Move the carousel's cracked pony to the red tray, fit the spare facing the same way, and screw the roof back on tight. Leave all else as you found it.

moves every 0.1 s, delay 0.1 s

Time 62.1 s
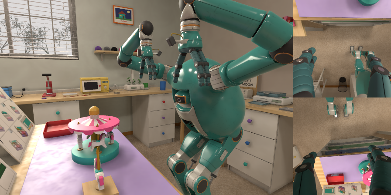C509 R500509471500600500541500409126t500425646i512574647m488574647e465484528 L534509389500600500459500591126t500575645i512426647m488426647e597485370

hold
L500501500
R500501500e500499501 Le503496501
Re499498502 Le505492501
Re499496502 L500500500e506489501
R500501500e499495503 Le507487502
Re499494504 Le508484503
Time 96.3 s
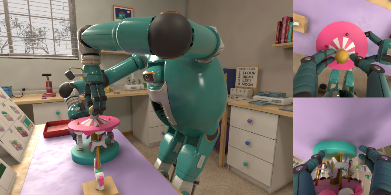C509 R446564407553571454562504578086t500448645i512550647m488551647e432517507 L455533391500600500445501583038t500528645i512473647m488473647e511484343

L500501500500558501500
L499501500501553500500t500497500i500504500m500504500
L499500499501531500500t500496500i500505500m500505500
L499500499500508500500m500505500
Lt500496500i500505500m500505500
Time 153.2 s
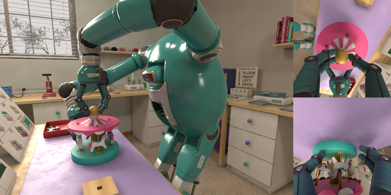C509 R446564407554571455562504579085t500448645i512551646m488551647e432517506 L455533390500600500418500443025t500522645i512481646m488480646e512468343

L500500500500559500500
L500500500500558500500
L500500500500558500500e500500500
L500500499500559500500
L501500499500559500500
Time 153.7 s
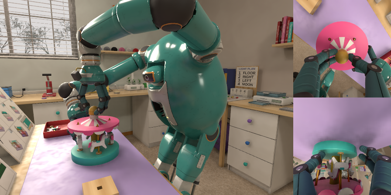C509 R446564407554571455562504579085t500448645i512551646m488551647e432517506 L455533390500600500412500547025t500522645i512481646m488480646e512469343

L501500499500558500500
Rt500499501 L500500499500558500500e501500499
L500500499500558500500
L500500499500558500500
L500500499500559500500
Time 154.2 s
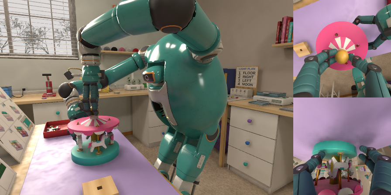C509 R446564407554571454562504579086t500448646i512551646m488551647e432517506 L455533390500600499500501600025t500522645i512481646m488480646e512470343

L500500498501559500500e502500499
L500500498501558500500
Rt500499500 L500500499500558501500
L500500499500558501500
L500500498500559500500
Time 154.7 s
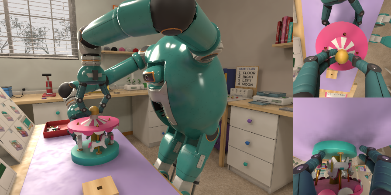C509 R446564407554571454562504579086t500448646i512551646m488551647e432517506 L455533390500600500589501545024t500522645i512481646m488480646e512471343

L499500499500559500500e500499500
L499500499500558500500
L499500499500546500500t500487495i500509497m500510497
L499500499500526500500t500499500i500500501m500501500
L499500499500497500500t500501500i500498500m500499500
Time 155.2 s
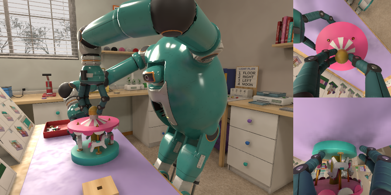C509 R446564407554571455562504579086t500448646i512551646m488551647e432517506 L455534390500600500588500453025t500522645i512480646m488480646e512472343

L499500499500466500500t500502500i500497500m500497500
L499501500500447499500t500503499i500497499m500496499e500497500
L500501500500441499500t500504500i500496500m500496500
L500500500500440500500
L500501499500441500500t500501500i500497500m500497500
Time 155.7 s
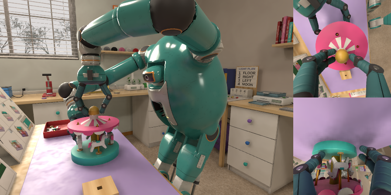C509 R446564407554571455562504579086t500448646i512551646m488551647e432517506 L455533390500600499596500526034t500527645i512476646m488476646e512471343

L499501499500441500500t500501500m500498500e500497500
L499500499500441500500
L499500500500441500500i500499500
L500501500501440500500
L500501499501440499500e500497500
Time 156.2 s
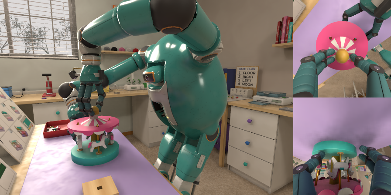C509 R446564407554571454562504579086t500448646i512551646m488551647e432517506 L455533390500600499519501598038t500528645i512474646m488473646e512470343

L499500499500441499500
L499500500500441500500
L499500500500441500500
L499501499500441499500
Rt500501500 L499501499500441499500e500495501
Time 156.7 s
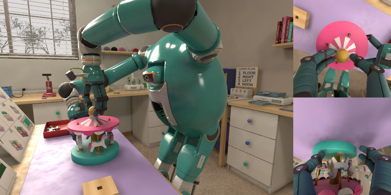C509 R446564407554571454562504579086t500448646i512551646m488551647e432517506 L455533390500600500421500561038t500528645i512473646m488473646e513470343

Rt500501500 L499501499500441500500
L499500499500441500500
L500501500500440499500
L500500500500440499500
Rt500500501 L500501500500441499500
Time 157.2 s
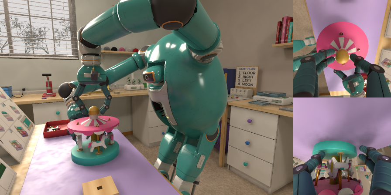C509 R446564407554571455562504579085t500448645i512551646m488551647e432517506 L455533390500600500410500456038t500528645i512473646m488473646e512468343

L500501499500441500500e500495501
L499501499500441500500
L499500500500441500500
L499501500500441499500
L499500499500441499500
